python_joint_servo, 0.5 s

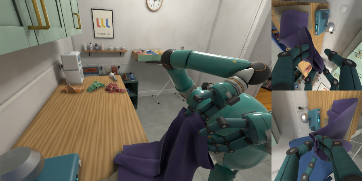R joints 161 32 -72 104 83 -115 -69, 423 54 1196, 82 -18 -54, -53 11 -84, 0, tips 0 -11 145, 12 4 147, -12 4 146. L joints 127 99 -48 135 -82 61 57, 441 131 1177, 69 -52 -51, 53 -12 84, 41, tips 0 30 145, 12 -28 146, -12 -28 146. Torso joints 372. Base. Camera 728 252 1433, -42 -79 -44, -89 45 3
right.servo_j([2.805, 0.554, -1.258, 1.820, 1.441, -2.010, -1.208])
right.gripper.move(0.000)
right.move_thumb(0.000, -0.011, 0.145)
right.move_index(0.012, 0.004, 0.147)
right.move_middle(-0.012, 0.004, 0.146)
left.servo_j([2.208, 1.726, -0.845, 2.362, -1.429, 1.066, 0.999])
left.gripper.move(0.041)
left.move_thumb(0.000, 0.030, 0.145)
left.move_index(0.012, -0.028, 0.146)
left.move_middle(-0.012, -0.028, 0.146)
torso.move(0.372)
base.move(0.000, 0.000, 0.000)

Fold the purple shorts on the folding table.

right.move_thumb(0.000, 0.017, 0.129)
right.move_index(0.012, -0.019, 0.134)
right.move_middle(-0.012, -0.017, 0.134)
left.servo_j([2.123, 1.751, -0.840, 2.315, -1.283, 0.876, 0.813])
left.move_thumb(0.000, 0.029, 0.145)
left.move_index(0.012, -0.029, 0.146)
left.move_middle(-0.012, -0.029, 0.146)
